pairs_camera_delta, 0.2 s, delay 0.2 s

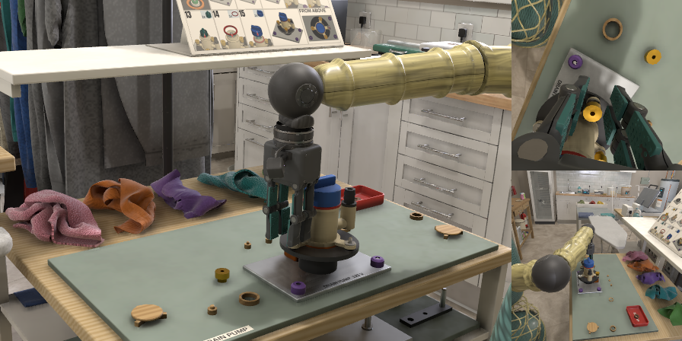R 54 96 1127, -3 95 30, -76 -22 62, 32. Camera 533, 3 -95 -30

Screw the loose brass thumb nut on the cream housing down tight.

position x=+10 y=+2 z=-4 rotation rx=+1.4 ry=-35.2 rz=-10.9 grip=-16
